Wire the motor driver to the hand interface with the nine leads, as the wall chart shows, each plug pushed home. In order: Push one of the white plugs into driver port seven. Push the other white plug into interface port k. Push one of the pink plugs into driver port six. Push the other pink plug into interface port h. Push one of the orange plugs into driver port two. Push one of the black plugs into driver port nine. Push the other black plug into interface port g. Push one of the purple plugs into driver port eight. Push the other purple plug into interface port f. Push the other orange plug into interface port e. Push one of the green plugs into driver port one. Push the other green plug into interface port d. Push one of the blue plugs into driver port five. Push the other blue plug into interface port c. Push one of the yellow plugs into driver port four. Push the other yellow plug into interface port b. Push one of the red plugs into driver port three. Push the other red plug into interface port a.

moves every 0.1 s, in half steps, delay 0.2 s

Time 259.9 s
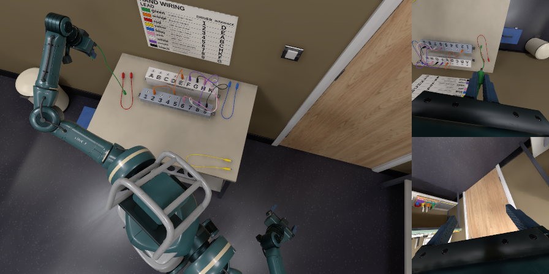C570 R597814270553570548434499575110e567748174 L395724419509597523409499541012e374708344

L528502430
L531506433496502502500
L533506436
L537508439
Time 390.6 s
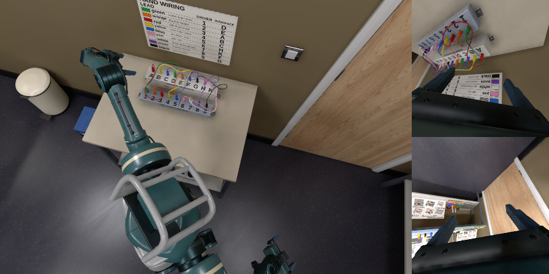C570 R594814236563570533455499589110e541748150 L415780448555574539443499582110e424700377

hold
hold
hold
hold
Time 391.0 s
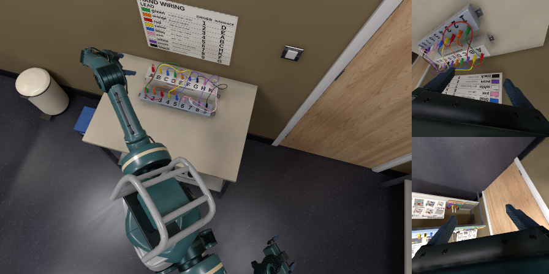C570 R594814236563570533455499589110e541748150 L415780448555574539443499582110e424700377

done
